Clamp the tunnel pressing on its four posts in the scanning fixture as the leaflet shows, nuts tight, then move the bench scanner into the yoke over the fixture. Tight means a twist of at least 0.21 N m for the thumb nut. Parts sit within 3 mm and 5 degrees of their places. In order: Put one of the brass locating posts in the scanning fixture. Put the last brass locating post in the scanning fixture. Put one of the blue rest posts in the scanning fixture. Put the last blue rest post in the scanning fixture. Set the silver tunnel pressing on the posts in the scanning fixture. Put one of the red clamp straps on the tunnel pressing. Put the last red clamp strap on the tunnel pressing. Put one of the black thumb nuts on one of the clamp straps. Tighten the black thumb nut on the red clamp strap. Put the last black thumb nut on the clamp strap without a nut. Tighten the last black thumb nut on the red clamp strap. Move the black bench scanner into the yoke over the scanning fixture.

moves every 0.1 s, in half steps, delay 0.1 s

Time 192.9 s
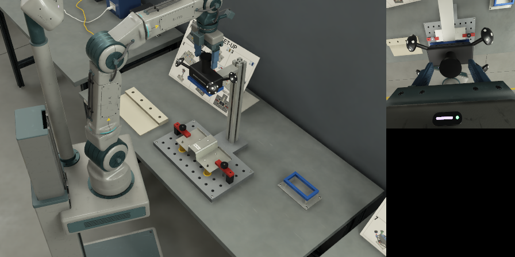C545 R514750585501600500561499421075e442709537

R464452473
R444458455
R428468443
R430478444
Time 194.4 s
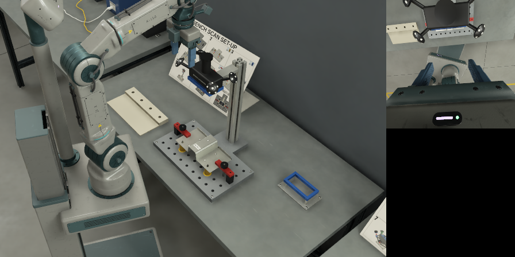C545 R495739570500600499561499421075e427709522

done
